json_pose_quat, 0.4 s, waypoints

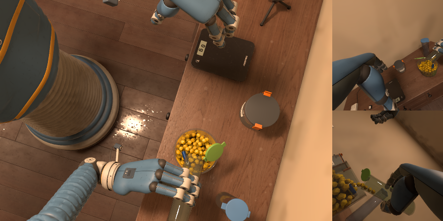R 779 -220 191, 94 -14 -32, 35 39 85, 54, tips 27 32 198, 37 111 200, 7 112 199, -22 114 193. L 643 193 397, 0 0 -100, -100 0 0, 154, tips 26 17 196, 37 -167 198, 7 -168 200, -22 -169 194. Camera 700 -148 1159, -6 15 -99, 95 31 -1
{"right": {"position": [0.779, -0.220, 0.191], "rotation": [0.515, 0.479, 0.657, 0.272], "gripper": 0.054, "thumb": [0.027, 0.032, 0.198], "index": [0.037, 0.111, 0.200], "middle": [0.007, 0.112, 0.199], "ring": [-0.022, 0.114, 0.193]}, "left": {"position": [0.643, 0.193, 0.397], "rotation": [0.000, 0.707, -0.707, -0.001], "gripper": 0.154, "thumb": [0.026, 0.017, 0.196], "index": [0.037, -0.167, 0.198], "middle": [0.007, -0.168, 0.200], "ring": [-0.022, -0.169, 0.194]}}

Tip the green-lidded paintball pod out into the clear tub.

{"right": {"gripper": 0.039, "thumb": [0.028, 0.058, 0.193], "index": [0.037, 0.096, 0.197], "middle": [0.007, 0.105, 0.197], "ring": [-0.022, 0.111, 0.193]}}
